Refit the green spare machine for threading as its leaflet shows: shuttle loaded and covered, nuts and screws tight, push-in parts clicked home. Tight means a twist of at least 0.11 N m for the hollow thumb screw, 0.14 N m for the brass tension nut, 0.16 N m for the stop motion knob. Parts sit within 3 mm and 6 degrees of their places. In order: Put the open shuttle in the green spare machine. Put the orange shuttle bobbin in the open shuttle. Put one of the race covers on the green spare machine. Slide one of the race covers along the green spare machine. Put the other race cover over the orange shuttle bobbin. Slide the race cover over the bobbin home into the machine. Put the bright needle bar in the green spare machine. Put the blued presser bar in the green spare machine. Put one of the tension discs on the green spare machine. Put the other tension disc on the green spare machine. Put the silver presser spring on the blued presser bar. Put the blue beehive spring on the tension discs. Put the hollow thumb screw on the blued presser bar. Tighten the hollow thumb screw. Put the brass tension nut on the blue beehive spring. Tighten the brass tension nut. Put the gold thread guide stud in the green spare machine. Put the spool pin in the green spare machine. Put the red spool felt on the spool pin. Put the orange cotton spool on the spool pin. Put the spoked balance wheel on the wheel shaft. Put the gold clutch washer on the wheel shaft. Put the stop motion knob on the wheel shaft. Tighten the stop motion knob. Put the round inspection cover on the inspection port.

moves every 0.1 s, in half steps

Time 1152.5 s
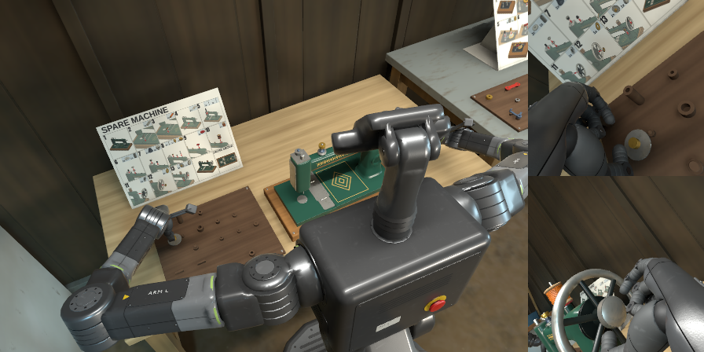C548 R584713480409500458461458582032t515515609i516579609m507543574r490541566l478540559e651688417 L403746416500600500537500407015t517474606i517431607m506457574r490460566l479461560e406671319

R514498507498500498500
R520498507494500498500
R531498508492500496500
R540500506492500494500
R544498500490500495500
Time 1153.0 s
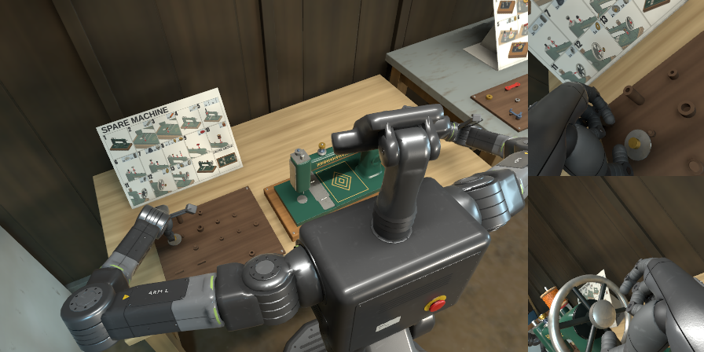C548 R591713482409501458460464585032t515515609i516579609m507543574r490541566l478540559e651688417 L403746416500600500537500407015t517474606i517431607m506457574r490460566l479461560e406671319

R543496486486500495500
R541494472486500493500
R534494458486500493500
R529494444486500495500
R523492439488500495500
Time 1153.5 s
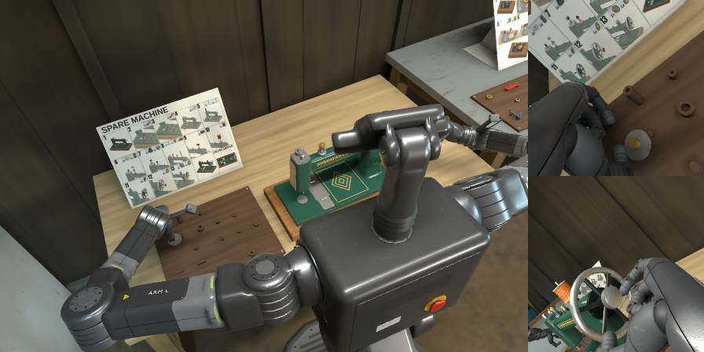C548 R600712472409500458459478588032t515515609i516579609m507543574r490541566l478540559e659679410 L403746416500600500537500407015t517474606i517431607m506457574r490460566l479461560e406671319

R519492437488500493500
R513494437486500493500
R509498439486498495500
R505498442486498495500
R501498446488500493500
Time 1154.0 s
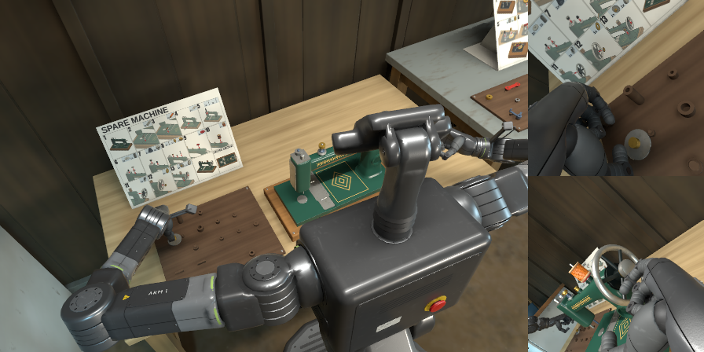C548 R603712458409500458458490590032t515515609i516579609m507543574r490541566l478540559e666666401 L403746416500600500537500407015t517474606i517431607m506457574r490460566l479461560e406671319

R497496450488500493500
R494496460490500495500
R494498468492498496500
R495498478494498496500
R497498486496500498500
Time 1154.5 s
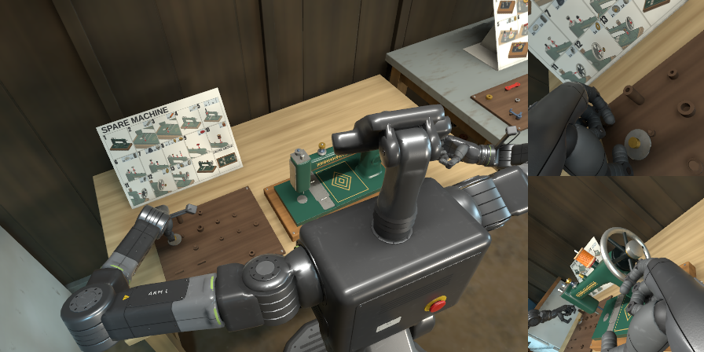C548 R602711448409501458458500591032t515515609i516579609m507543574r490541566l478540559e667658396 L403746416500600500537500407015t517474606i517431607m506457574r490460566l479461560e406671319

hold
hold
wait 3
R498500502
hold
hold
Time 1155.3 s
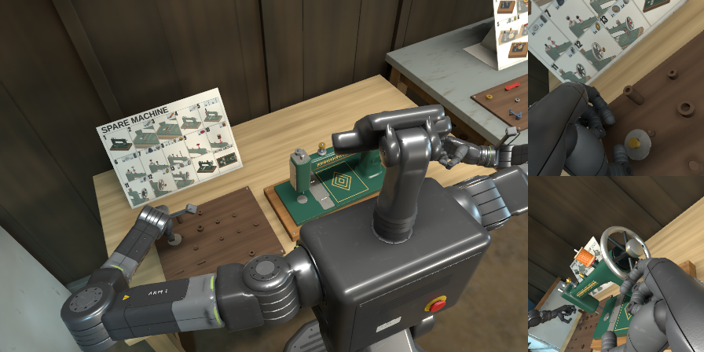C548 R602711448409500458458500591032t515515609i516579609m507543574r490541566l478540559e667658396 L404746416500600500537500407015t517474606i517431607m506457574r490460566l479461560e406671319

hold
L500502500
L498506500
L498510500
L498512500
L500512500
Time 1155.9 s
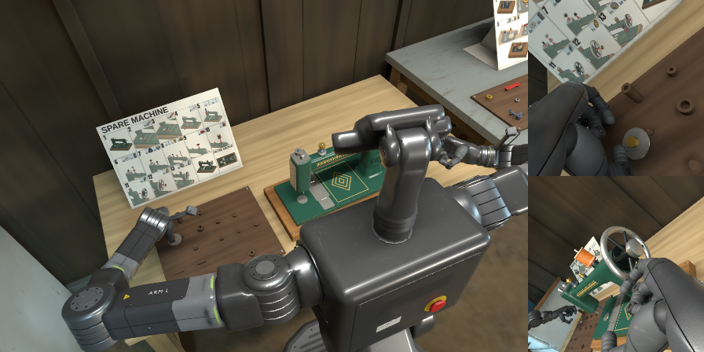C548 R602711448409500458458500591032t515515609i516579609m507543574r490541566l478540559e667658396 L403748416500600500537500407015t517474606i517431607m506457574r490460566l479461560e406672320

L500512500
L500510500
L500510500
L498512500
L498512500
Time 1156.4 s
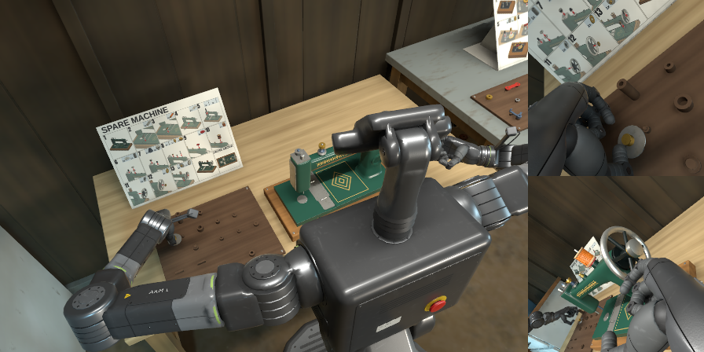C548 R602711448409500458458500591032t515515609i516579609m507543574r490541566l478540559e667658396 L403751416500600500537500407015t517474606i517431607m506457574r490460566l479461560e406673320

L498510500
L498510500
L498512498
L500512498
L500512500
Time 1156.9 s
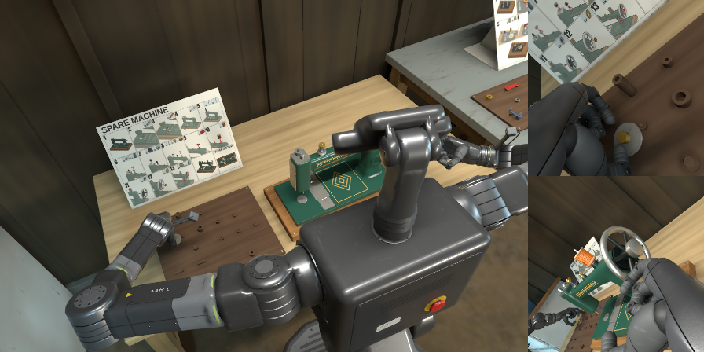C548 R602711448409500458458500591032t515515609i516579609m507543574r490541566l478540559e667658396 L403754416500600500537500407015t517474606i517431607m506457574r490460566l479461560e406674321

L498512500
L498510500
L498508500
L500506502
L500506500
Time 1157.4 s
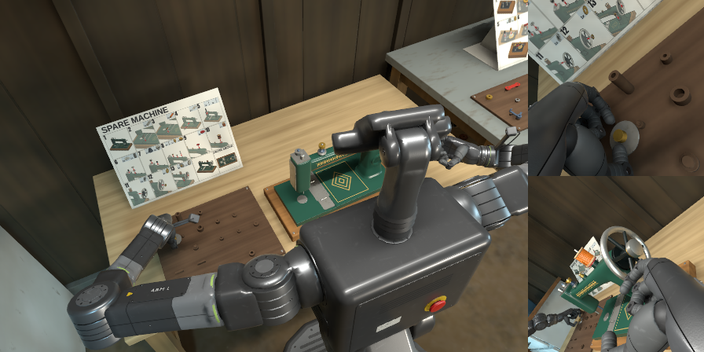C548 R602711448409500458458500591032t515515609i516579609m507543574r490541566l478540559e667658396 L403757416500600500537500407015t517474606i517431607m506457574r490460566l479461560e406674322

L500504500
L500504500
L500504502
L500504502
L498504500
